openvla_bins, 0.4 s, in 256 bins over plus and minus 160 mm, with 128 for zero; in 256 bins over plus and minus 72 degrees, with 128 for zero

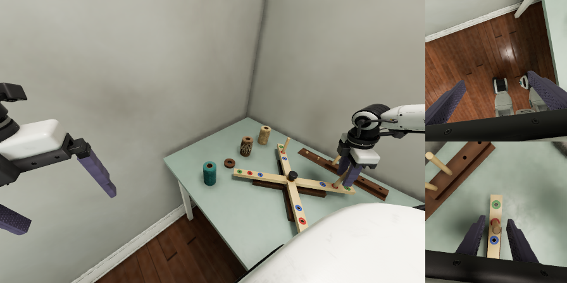R 503 138 541, 23 79 56, -28 61 -74, 44. L -277 125 276, 0 78 63, 87 -32 39, 128. Base. Head -30 39. Camera 568, 0 -78 -63

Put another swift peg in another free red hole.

129 108 112 128 128 128 88 128 128 128 128 128 128 255 128 128 128 128 128
